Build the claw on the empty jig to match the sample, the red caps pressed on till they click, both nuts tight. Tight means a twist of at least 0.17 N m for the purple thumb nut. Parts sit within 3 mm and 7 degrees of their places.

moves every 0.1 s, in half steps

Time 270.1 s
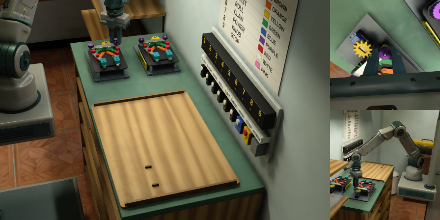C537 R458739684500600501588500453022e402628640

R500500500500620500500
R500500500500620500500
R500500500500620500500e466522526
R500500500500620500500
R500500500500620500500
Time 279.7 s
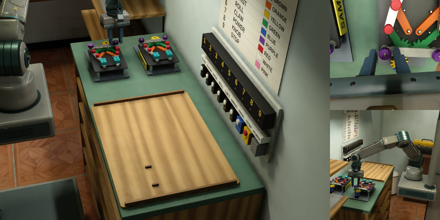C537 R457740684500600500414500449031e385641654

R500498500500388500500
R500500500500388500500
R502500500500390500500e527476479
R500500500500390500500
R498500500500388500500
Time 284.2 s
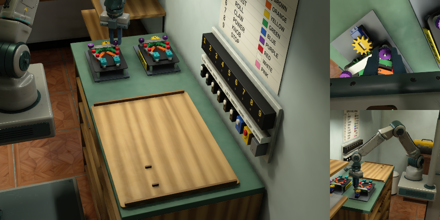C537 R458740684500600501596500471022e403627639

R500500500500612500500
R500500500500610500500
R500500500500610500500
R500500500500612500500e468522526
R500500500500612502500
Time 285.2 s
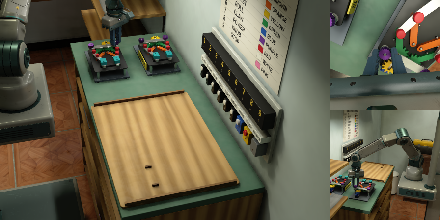C537 R457740684500600501433501426022e387638652

R500500500500612500500
R500500500498612500500
R502500498500602500500e479530520
R502500498500582500500
R500502498500554500500
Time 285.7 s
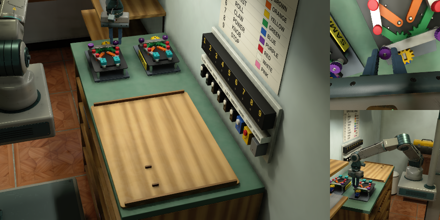C537 R457740684500600500400500502022e381645657

R500502500500526500500
hold
hold
R500502498500520500500
R500502498500538500500
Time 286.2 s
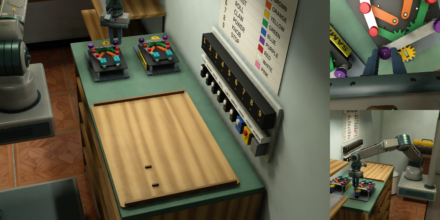C537 R457740684500600500401500516022e381646658

R500502500500532500500
hold
hold
hold
R500500500500502500514
R500500500500502500509
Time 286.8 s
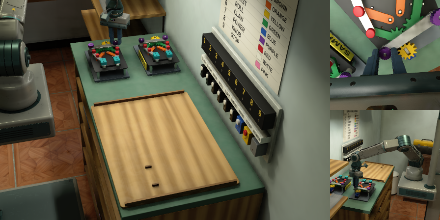C537 R457740684500600500403500526022e380647658

hold
R502500498500500500500
R502494498
R500482500
R500462500e493488493
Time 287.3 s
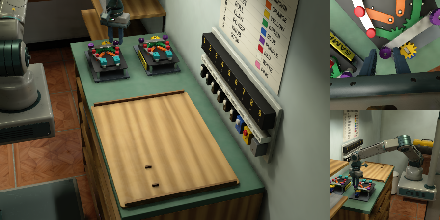C537 R458738684500600500403500526031e380647658

R500440500e490480488
R500426500
R500422500
R500432498
R500454500
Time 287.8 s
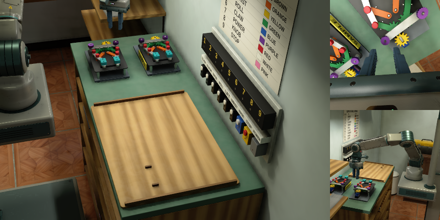C537 R458721684500600500404500526031e378639653

R500474500
hold
hold
R500500500
hold
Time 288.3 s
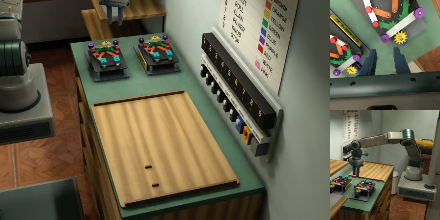C537 R457718684500600500403500526031e378638652

hold
hold
hold
hold
hold
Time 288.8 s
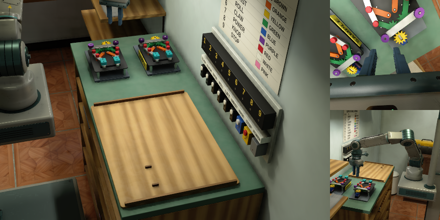C537 R457718684500600500403500526031e378638652

done
